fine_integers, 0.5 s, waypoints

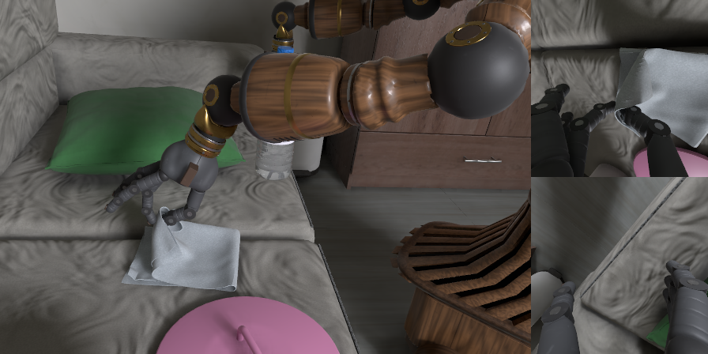R 671 17 100, 0 0 -100, 0 100 0, 126, tips 0 -75 145, 23 74 147, 0 74 147, -23 74 147. L 443 647 86, 31 32 -90, -69 -58 -44, 0, tips 0 7 146, 23 -77 145, 0 -10 147, -23 -78 145. Camera -64 1067 514, 52 -72 -46, -78 -61 9
67117,1710,9991,0,31415,0,12610,0,-7530,14509,2303,7362,14675,0,7362,14675,-2303,7362,14675,44318,64674,8580,-24516,11276,-2133,0,0,717,14637,2303,-7733,14475,0,-957,14746,-2303,-7767,14523

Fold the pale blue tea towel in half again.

67119,1706,9976,0,31419,-4,12610,0,-7528,14510,2303,7360,14675,0,7360,14675,-2303,7360,14675,45866,65730,4051,-27924,12988,-291,5,0,-1262,13557,2303,-7728,14476,0,1893,13200,-2303,-7763,14527
